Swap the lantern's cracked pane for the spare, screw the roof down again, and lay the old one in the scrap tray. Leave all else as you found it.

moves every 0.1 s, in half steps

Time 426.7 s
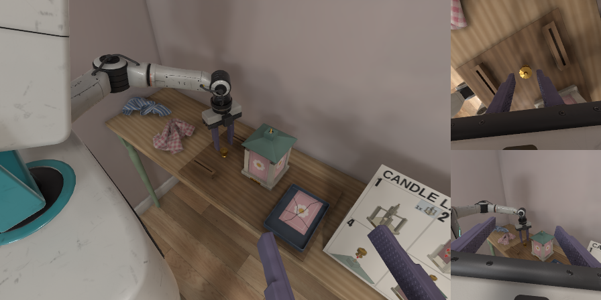C547 R525562276483507598596523515128e520630197 L492662404500600500586500551046e419580396

hold
L500516500
L499534502500500500503e504508498
L500542500
L500538500500500500496
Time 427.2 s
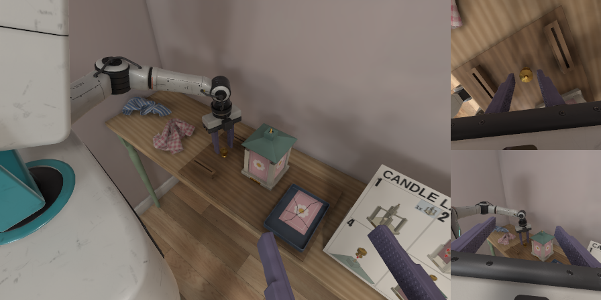C547 R525562276483507598596523515128e519630197 L492668404500600500586500551049e420582396

L500536500
L500530500
L502518501
hold
hold
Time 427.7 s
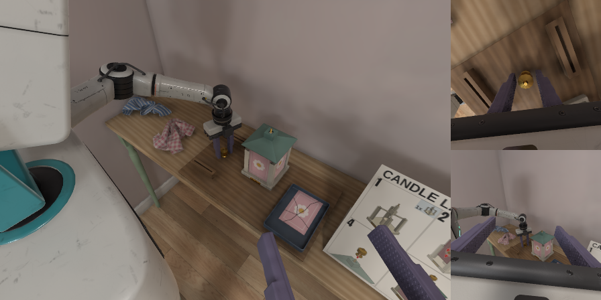C547 R525562276483507598596523515128e519630197 L492675404500600500586500551042e421585395

L500498500501500498480
hold
L500500500
L500500500
hold
hold
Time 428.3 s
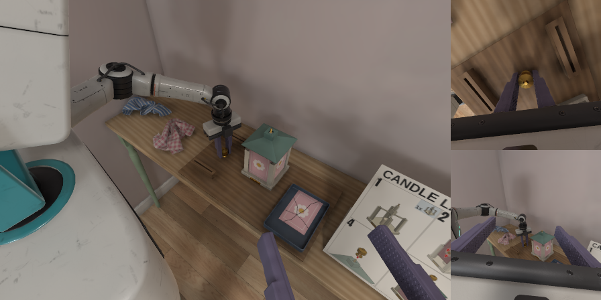C547 R525562276483507598596523515128e519630197 L492675404501600500586499551029e421585395

L500480500
L500460500
L500442500
L503432499
L507420497
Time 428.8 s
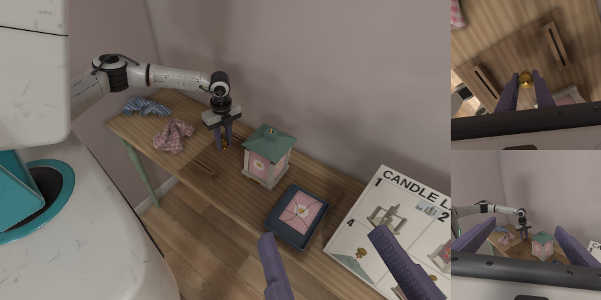C547 R525562276483507598596523515128e519630197 L493663404501600501586499551029e419580396

L510410495
L517406492
L525408487
L534410483
L543414477
